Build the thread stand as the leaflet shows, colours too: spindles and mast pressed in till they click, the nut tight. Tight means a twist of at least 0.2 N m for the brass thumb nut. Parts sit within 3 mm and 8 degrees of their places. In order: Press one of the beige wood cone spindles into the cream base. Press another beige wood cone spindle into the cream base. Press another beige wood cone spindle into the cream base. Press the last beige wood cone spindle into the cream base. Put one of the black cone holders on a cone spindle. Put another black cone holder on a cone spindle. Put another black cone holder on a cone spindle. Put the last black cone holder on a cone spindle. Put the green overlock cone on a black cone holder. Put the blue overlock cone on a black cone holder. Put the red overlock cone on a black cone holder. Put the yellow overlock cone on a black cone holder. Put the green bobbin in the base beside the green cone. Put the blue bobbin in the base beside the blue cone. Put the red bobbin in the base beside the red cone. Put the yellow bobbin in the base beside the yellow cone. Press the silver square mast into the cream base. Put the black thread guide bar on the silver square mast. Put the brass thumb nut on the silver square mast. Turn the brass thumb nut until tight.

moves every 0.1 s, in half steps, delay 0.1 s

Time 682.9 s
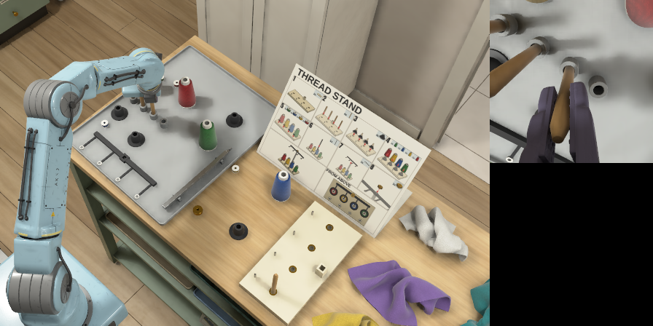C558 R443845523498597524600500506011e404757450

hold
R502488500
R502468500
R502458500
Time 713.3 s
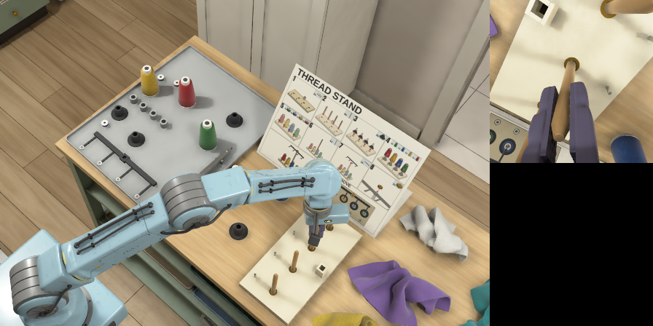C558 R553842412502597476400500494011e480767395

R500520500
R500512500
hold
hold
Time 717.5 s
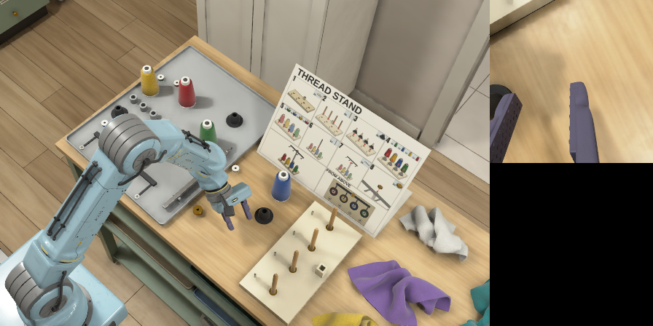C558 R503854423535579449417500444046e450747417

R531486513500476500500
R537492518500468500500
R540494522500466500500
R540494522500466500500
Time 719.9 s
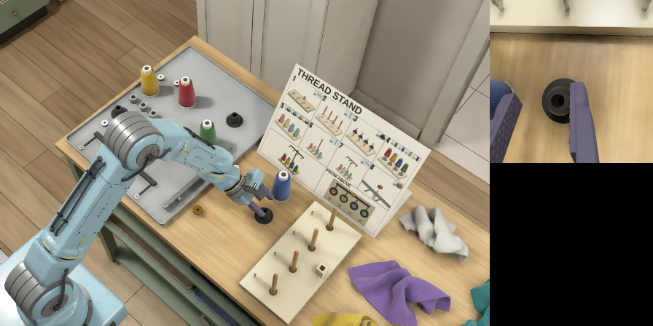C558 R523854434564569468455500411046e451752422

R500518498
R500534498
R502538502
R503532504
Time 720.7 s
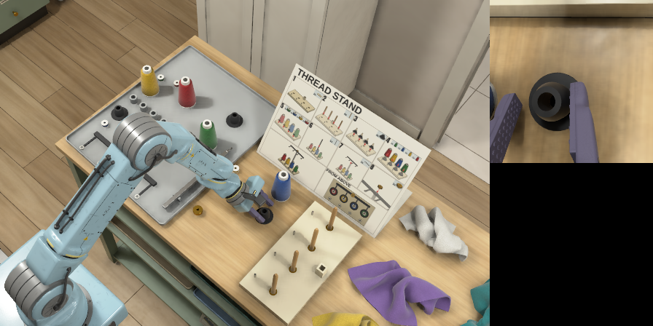C558 R523863434564569468455500411046e454758426

R498500500
hold
R500500500500500500460
R500500500500500500460
R500500500500500500460
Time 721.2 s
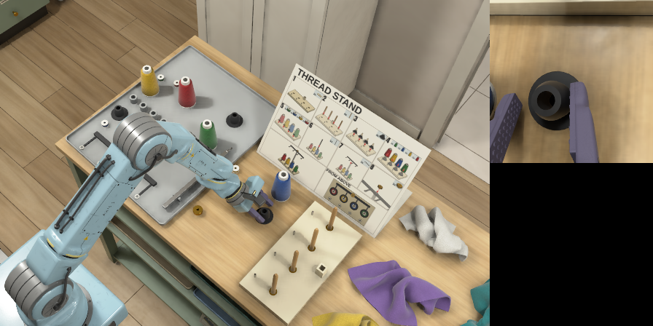C558 R523863435564569468455500411044e455759426

R500500500500500500467
hold
hold
R500496500
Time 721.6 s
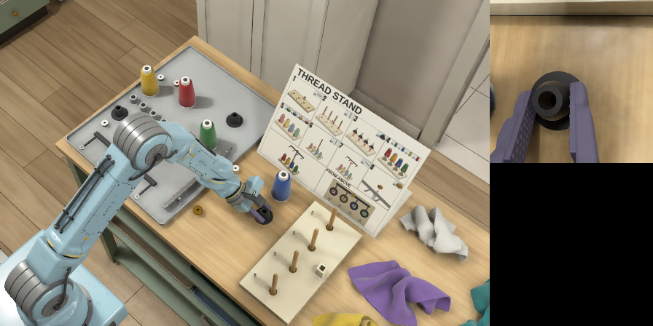C558 R523863435564569468455500411030e455759426

R500480500
R500466500
R500466500
R500474500
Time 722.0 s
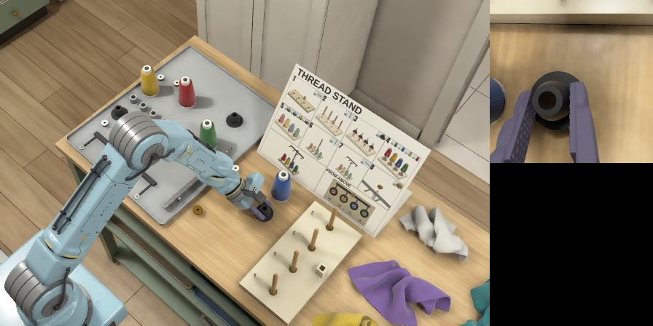C558 R523858435564569468455500411030e453756425

R500486500
R500496500
hold
hold
R501482480500502500500
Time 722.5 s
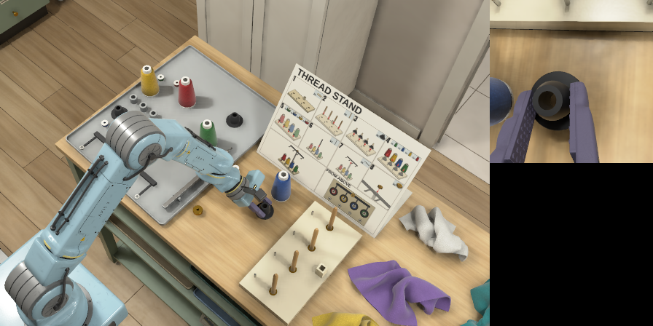C558 R523856435564569468455500411030e452754423

R501462455500506500500
R503448431500508500500e492456449
R507444416500512500500
R507440408500514500500
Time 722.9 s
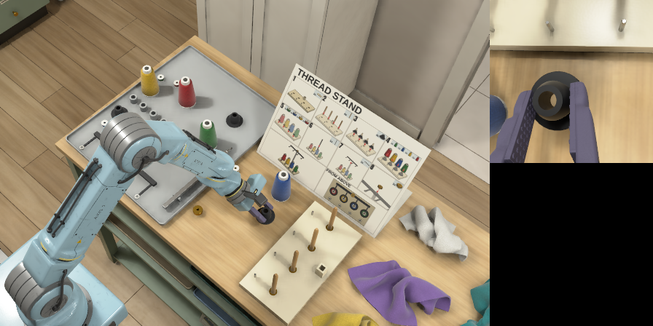C558 R523849426563569466452500412030e451747417

R505438408500512500500
R505442408500512500500
R507444406500514502500
R509446405498514500500
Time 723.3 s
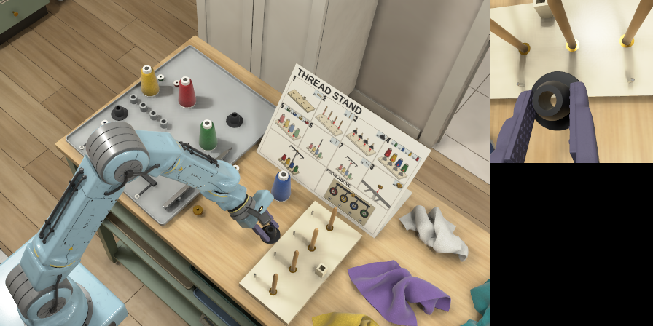C558 R525836405560569460444501417030e446737404

R507450404498514500500
R504468414500512500500
R504484426500510500500
R503504455
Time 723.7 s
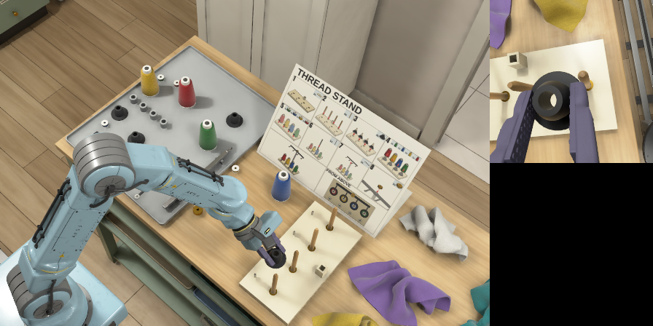C558 R526826385555570454436500423030e443732393

R501518484500502500500
R499516496
R500506500
hold
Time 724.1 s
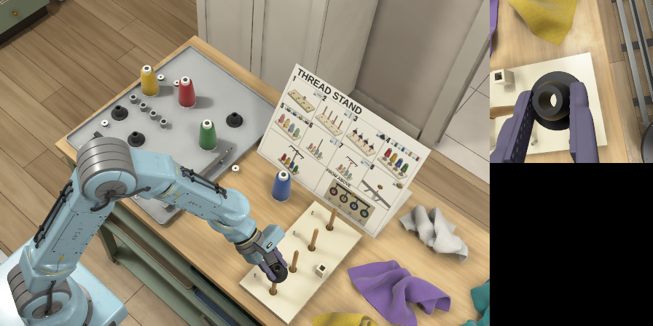C558 R527828379554570452434500425030e445732392

hold
R500512500
R498526500
R498532502
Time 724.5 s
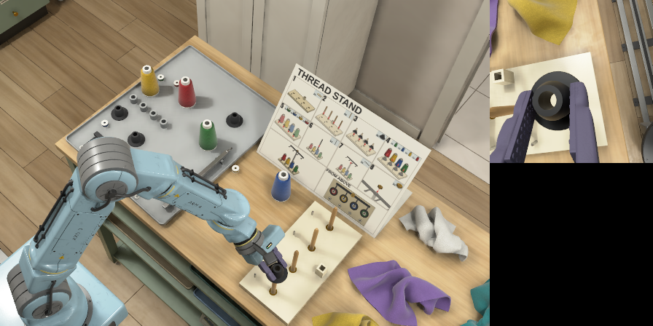C558 R527829379554570453434500425030e445733393

R500534502
R502546500
R500562500
R500568500
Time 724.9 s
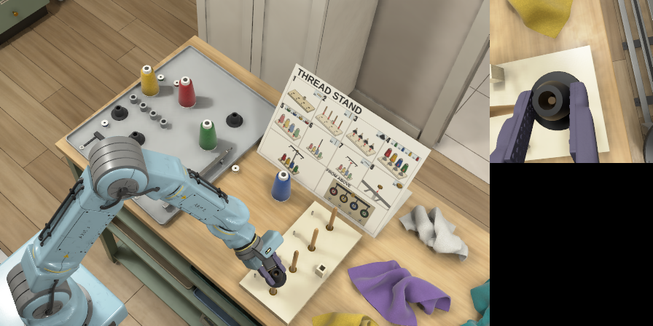C558 R527837379554570453434500425030e450737396

R500570500e543540517
R500564500
R500554500
R500542500
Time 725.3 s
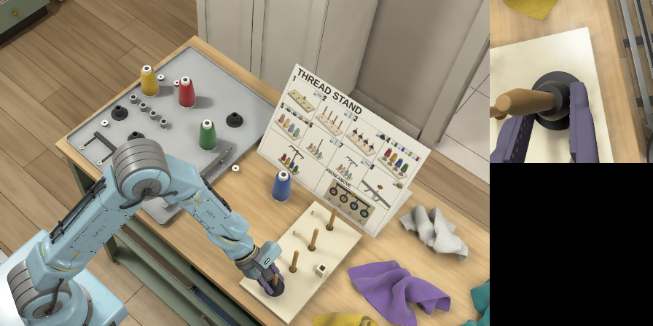C558 R527852379554570452434500425030e459745400

R500526500
R500512500
hold
hold
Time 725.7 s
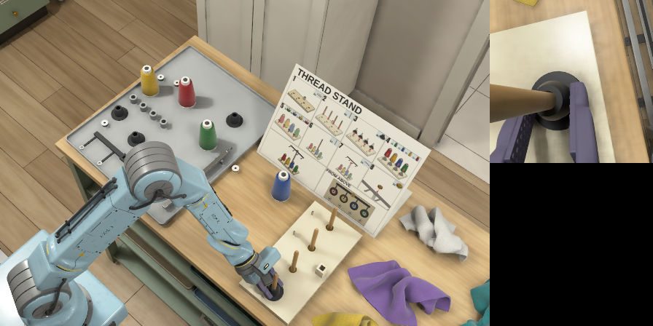C558 R527858379554570453434500425030e463750402

R500500500500500500516
hold
hold
hold
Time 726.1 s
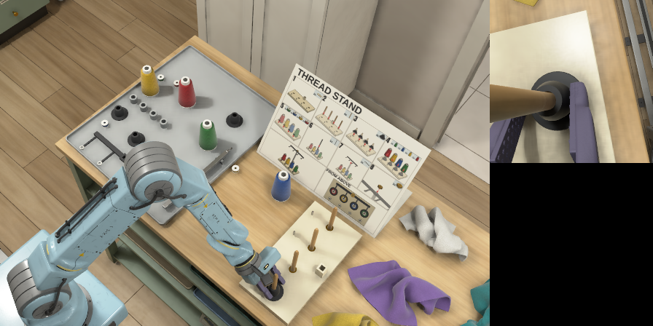C558 R527858379554570452434500425045e463750402

R500496500
R500474498
R497446496
R497418496
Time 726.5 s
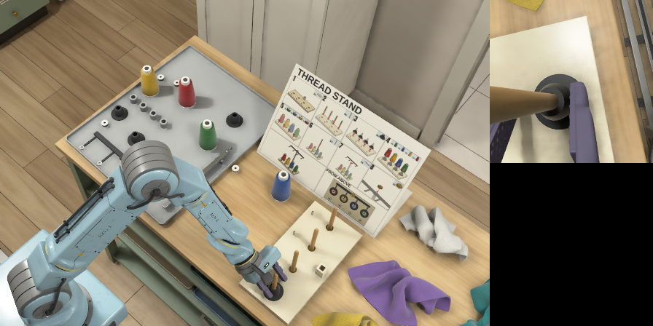C558 R527855379554570452434500425046e462748401

R498402500
R498396511
R494406525500498500500
R489438558500494502500
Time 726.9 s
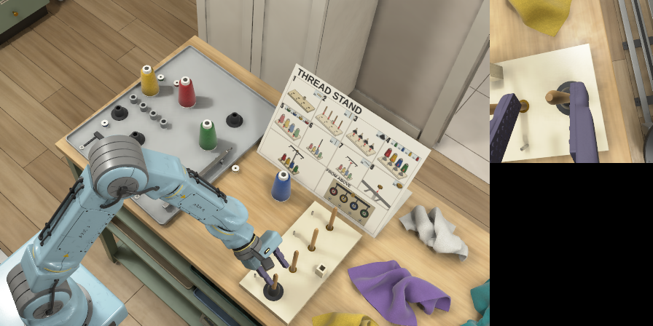C558 R526833380554570453434500425046e449736396

R486474587503490504500
R487496605503488504500
R484508604500488502500
R485512606500488502500
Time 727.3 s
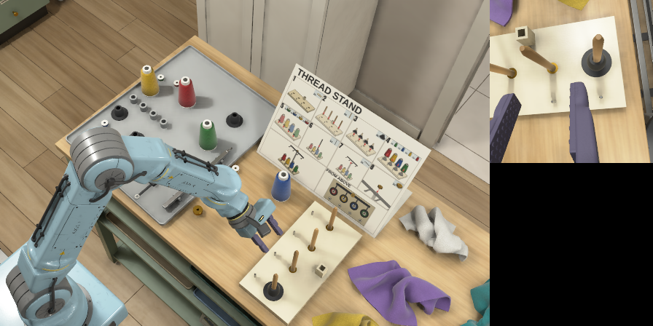C558 R523828399556571458440500420046e442732398

R483514608502488502500
R483512606502488502500
R483512606501488504500
R483512608503488504500e506520538
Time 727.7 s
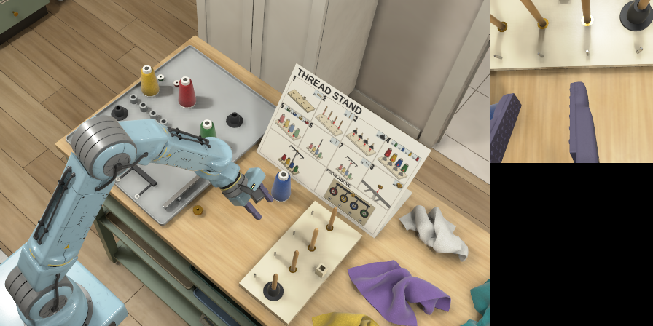C558 R519831423559573464448500415046e441735407

R483512606502488502500e506522538
R483512606502488502500
R481514608501488504500
R482512604501488504500
